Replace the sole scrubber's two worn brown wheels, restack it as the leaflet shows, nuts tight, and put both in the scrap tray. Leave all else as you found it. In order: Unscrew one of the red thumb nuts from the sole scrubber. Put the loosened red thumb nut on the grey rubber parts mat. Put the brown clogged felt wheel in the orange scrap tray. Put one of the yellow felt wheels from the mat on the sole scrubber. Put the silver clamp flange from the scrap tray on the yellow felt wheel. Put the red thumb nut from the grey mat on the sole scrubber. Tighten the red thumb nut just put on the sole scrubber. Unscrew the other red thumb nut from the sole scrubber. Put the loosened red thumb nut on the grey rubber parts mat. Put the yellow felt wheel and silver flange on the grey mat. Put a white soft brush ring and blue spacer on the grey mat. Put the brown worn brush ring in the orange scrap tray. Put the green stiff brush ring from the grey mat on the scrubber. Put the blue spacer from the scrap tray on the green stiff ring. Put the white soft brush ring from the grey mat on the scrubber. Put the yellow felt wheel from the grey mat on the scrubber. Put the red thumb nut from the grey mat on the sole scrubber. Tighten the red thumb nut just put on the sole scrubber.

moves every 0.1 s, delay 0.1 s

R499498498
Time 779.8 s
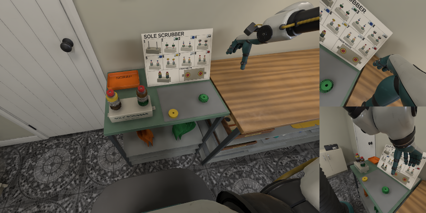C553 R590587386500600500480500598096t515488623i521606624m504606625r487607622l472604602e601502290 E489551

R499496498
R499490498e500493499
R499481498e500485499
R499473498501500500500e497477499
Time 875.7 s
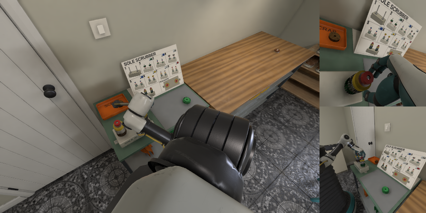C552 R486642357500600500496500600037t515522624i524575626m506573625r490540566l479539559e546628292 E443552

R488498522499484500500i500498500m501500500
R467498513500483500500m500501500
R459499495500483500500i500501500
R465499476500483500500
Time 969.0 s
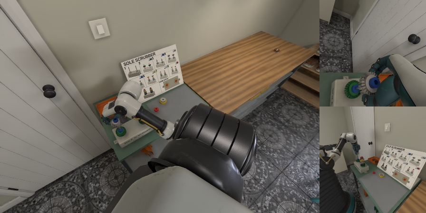C552 R451640339500600503400500498048t515514624i524577625m507578626r490543556l478542551e537626304 E443552

R499507498
R499505499
R499504499
R499502499
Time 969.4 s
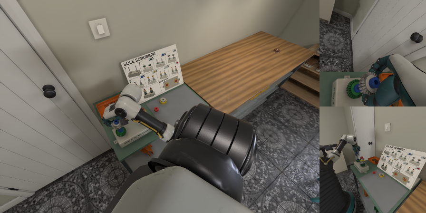C552 R451644339500600503400500498048t515514624i524577625m507578626r490543556l478542551e537627302 E443552

hold
R499499499
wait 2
R499501499
R499506499
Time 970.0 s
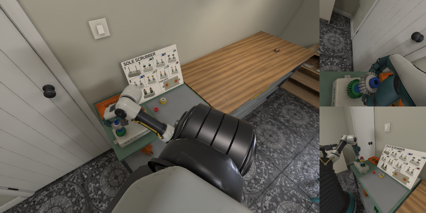C552 R451645339500600503400500498048t515514624i524577625m507578626r490543556l478542551e537627301 E443552

R499520499
R499530499
R499526498
R499514498t501509500i499496500m500495499
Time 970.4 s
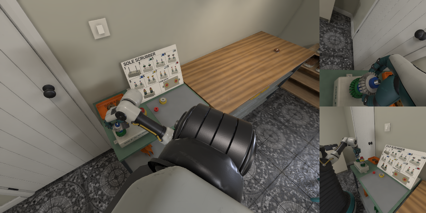C552 R451652339500600503400500498048t515514624i524577625m507578626r490543556l478542551e537628298 E443552

R498504499t501503500i500499500m500498500
R499502499t500499500i500501500m500501500
Rt500497500i500504500m500504500
Rt500496500i500506500m500506500
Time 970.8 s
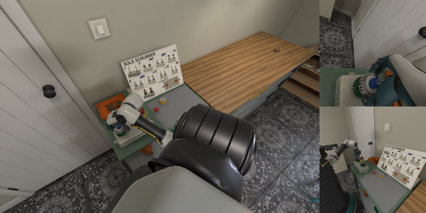C552 R451656339500600503400500498051t515512624i524577625m507578626r490543556l478542551e537629296 E443552

Rt500491500i500511500m500511500r500498504l500498504
R499499500t500494500l500499503
Rm500505499r500498507l501498506
R499497500r500500504l501500503
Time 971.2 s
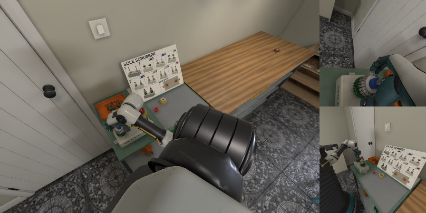C552 R451656339500600503400500498069t515504625i524588625m507589626r490541559l478540553e537629296 E443552

R500483499r500500504l500500503
R500467499l500500502
R500455499r500500502
R499452500t500501500i500499500r500499502l501499502
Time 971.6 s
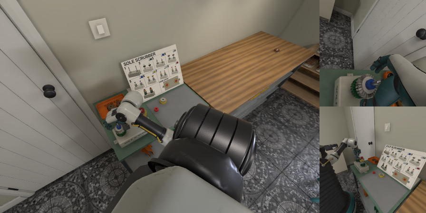C552 R451650339500600504400500498070t515504624i524589625m507590625r490541564l478540558e537628298 E443552

R501461503500504500500i499500500m500499500
R503474508500509500500t500500499i500499500
R507485516500514500500t500501500
R510490523499517500500
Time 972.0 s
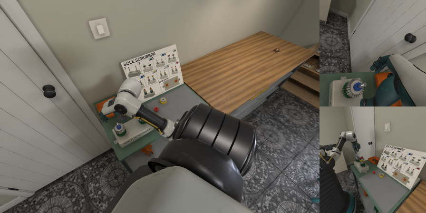C552 R452635340500600504400500504069t515505624i524589625m507589625r490540566l479539559e537625307 E443552

R513494527499519500500t500501500i500499500m500499500
R513496529500520501500
R513497529500520500500t500501500m500499500
R513497529500520500500
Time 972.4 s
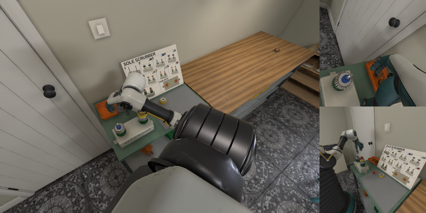C552 R457633351500600503404499529067t515506624i524588625m507588625r490540566l479539559e546619315 E443552

R514497529500520500500
R514498529500520500500
R515499528500520500500
R515501526500520500500
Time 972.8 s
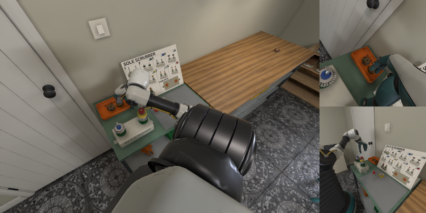C552 R462632363501600502416500554066t515506624i524588625m507588625r490540566l479539559e553612322 E443552

R517503526500520500500
R517504526500520500500
R519506526500520500500
R519508525500520500500
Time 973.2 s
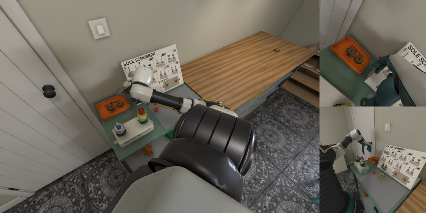C552 R469633374501600501434500575066t515506624i524588625m507588625r490540566l479539559e558606326 E443552

R520510524500520500500
R520512522500520500500
R520513520500520500500
R520514519500520500500
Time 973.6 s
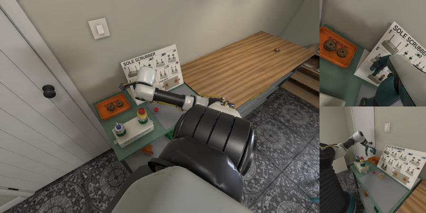C552 R477638384500600500457500590066t515506624i524588625m507588625r490540566l479539559e561603328 E443552

R520516518500520500500
R521518517500520500500
R521519516500519500500
R523521516500517500500
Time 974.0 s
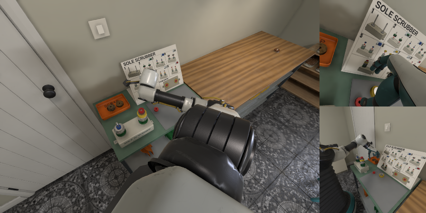C552 R486645392500600499484501599066t515506624i524588625m507588625r490540566l479539559e560605326 E443552

R529527519501512499500
R536533522
R540535525
R539535525
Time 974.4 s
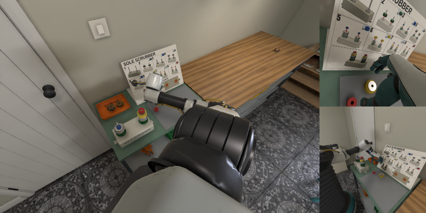C552 R497656400500600500501500600066t515506624i524588625m507588625r490540566l479539559e562605325 E443552

R530533519
R518528511
R507517504
R501506500500500500500
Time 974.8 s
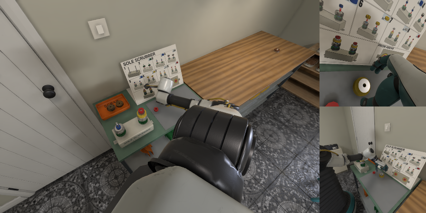C552 R510669408500600500501500600066t515506624i524588625m507588625r490540566l479539560e563604324 E443552

hold
hold
R500498500
R500505500
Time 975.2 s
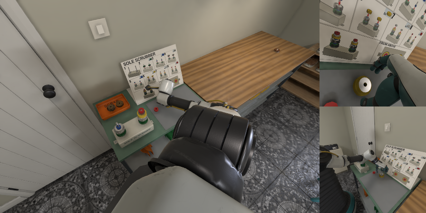C552 R510671408500600499501501600066t515506624i524588625m507588625r490540566l479539560e563605323 E443552

R499520501
R498528500t500505500i500494500m500495500
R497521499
R498510499t500506500i500493500m500492500
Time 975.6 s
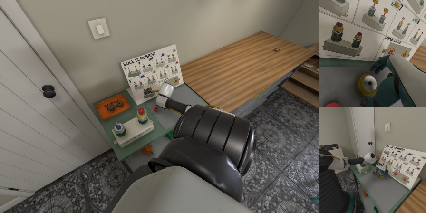C552 R510679409500600499501501600061t515509624i524584625m507585625r490540566l479539560e558610321 E443552

R499504499t500505500i500498500m500498500r500500499l500500499
R500501499t500502500i500497500m500497500r500501500l500501500
Rt500504500i500495500m500495500r500500501l500500501
Rt500504500r500500501l500500501
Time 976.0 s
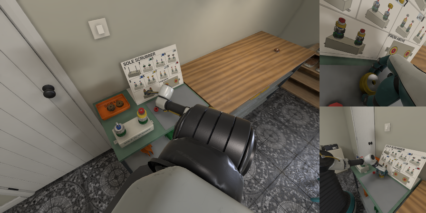C552 R510681409500600499501501600051t515514624i524579625m507580625r490540566l479539559e556612320 E443552

Rt500504500m500496500
Ri500499500m500499500r500500499l500500499
R499497499t500508499i499497500m500498499r500500497l500500498
R497486497t500511499i499495500m500496499l501500497
R492471494r500500497
R482459488t501512499i500493499m499493499r500500497l501501497
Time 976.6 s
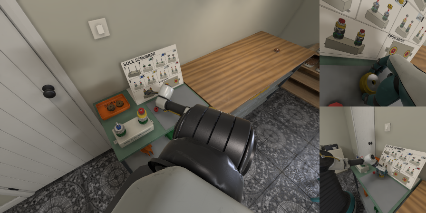C552 R510680408500600499501501600046t515516624i524577626m507577625r490540564l479539558e557611320 E443552

R472456481i500492499r500500497
R464455476t501512498r500500497l500500498
R462456474500499500500i499494499r500500497l500500498
R465460476500494500500t501511498l500500498
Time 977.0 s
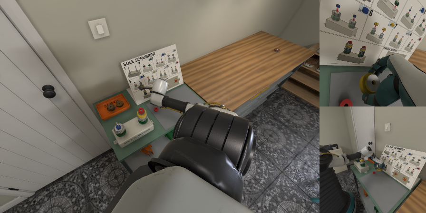C552 R500664402500600500501500600045t515516625i524575626m506576625r490540561l479540555e560608322 E443552

R468464479499489500500t501510499i499495499m500495499r500501497l500501498
R473469482499484500500t501511499l500501498
R475472483500481500500t501513498i500494499m500494499
R478475482500479500500r499501499l500501499
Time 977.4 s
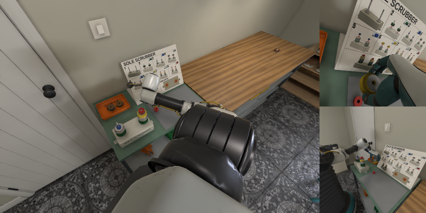C552 R488650394500600500488500599045t515516625i524575625m506576625r490541557l479541552e559607324 E443552

R477477480499479500500
R478479479499479500500i499494499r500502499
R477480478500479500500t500512498
R478482477500479500500
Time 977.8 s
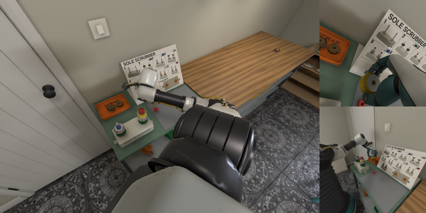C552 R479641386500600500460500592044t515516624i524576625m506577626r490542556l478542551e561603327 E443552

R477484476500479501500
R477486474500480501500
R478488472500480500500
R479490470499479500500
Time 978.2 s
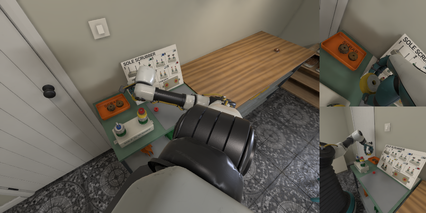C552 R471635377500600500436500577045t515516624i524575625m506577626r490543556l478542551e561602328 E443552

R480492469499479500500
R481495468500480500500
R482497467500479500500
R483499468500479500500
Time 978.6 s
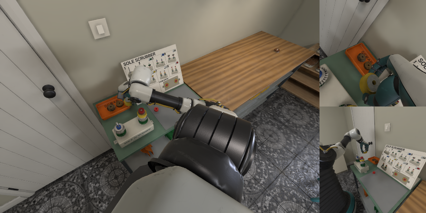C552 R463632364500600500417500555045t515516624i524575625m506577626r490543556l478542551e556608325 E443552

R484499468500480500500
R484500467499480500500
R484500467499479500500
R484503468500480500500
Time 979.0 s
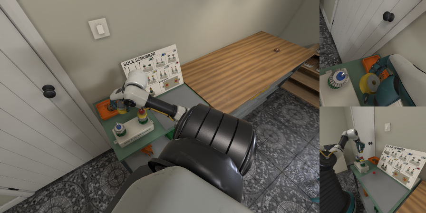C552 R457632352500600500404500529045t515516624i524575625m506577626r490543556l478542551e549616319 E443552

R485506471500481500500
R489509478500484500500
R493509487500488500500
R497506494
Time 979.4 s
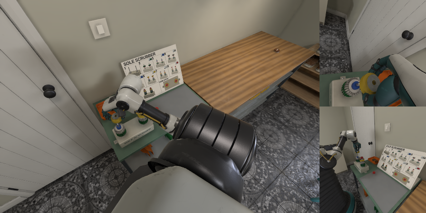C552 R452634341500600500400500503045t515516624i524575625m506577626r490543556l478542551e539623311 E443552

R499502497499498500500
hold
Rt502512498
hold
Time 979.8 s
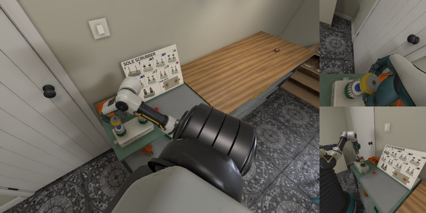C552 R452636339500600499400500498045t515516624i524575625m506577626r490543556l478542551e538624309 E443552

R499499499
R499501498
R499503498
R499504497
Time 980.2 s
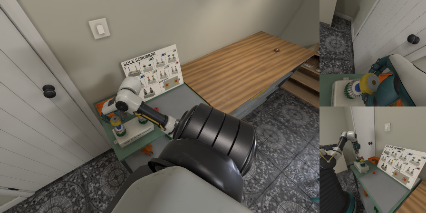C552 R452637339500600499400500498045t516516624i524575625m506576626r490543556l478542551e538624309 E443552

R499503498
R499502498
R499502499
R499503499t500512498m501494498
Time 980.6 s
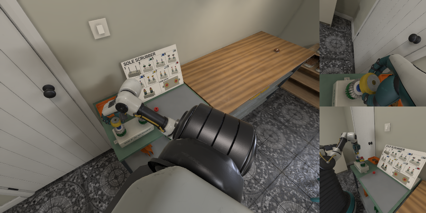C552 R452638339500600499400500498045t516516624i524575625m506576626r490543556l478542551e538625308 E443552

R499502499
hold
R499499499
hold
